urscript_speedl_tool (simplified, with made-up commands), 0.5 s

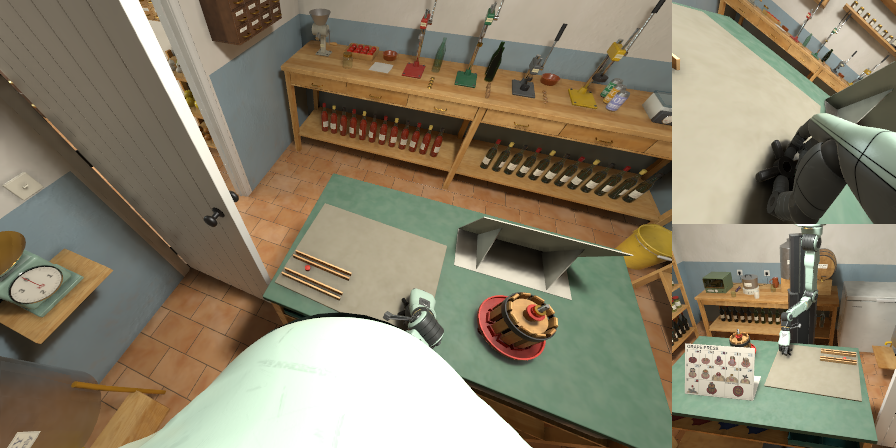R 264 934 305, 0 100 0, 42 0 91, 14, tips 23 32 129, 24 78 130, 8 53 83, -13 49 74. Base. Camera 944, 0 80 60, 100 0 0

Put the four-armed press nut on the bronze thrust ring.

speedl(in_tool([0.001, 0.001, -0.021, 0.00, 0.00, 0.00]), a=5)
rq_move(254)
set_thumb([0.000, 0.000, 0.000])
set_index([0.000, 0.000, 0.000])
set_middle([0.000, 0.000, -0.008])
set_ring([0.000, 0.004, -0.011])
set_base([0.000, 0.000, 0.000])
